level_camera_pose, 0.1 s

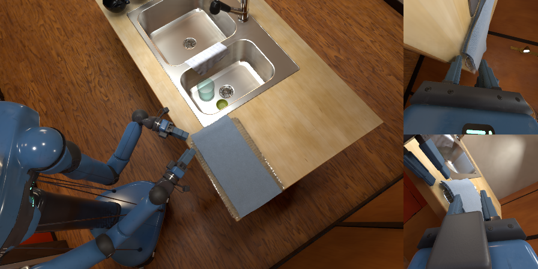R -136 1054 287, 55 12 83, 46 -87 -18, 42. L -168 1106 378, 89 30 -33, 28 -95 -10, 38. Camera 2061, -8 94 33, 100 8 0
R466763322555512583546413482042 L458776345589530467528405490038

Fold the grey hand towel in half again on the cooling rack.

R466764322555512583546413482042 L460778341590529467528404490038
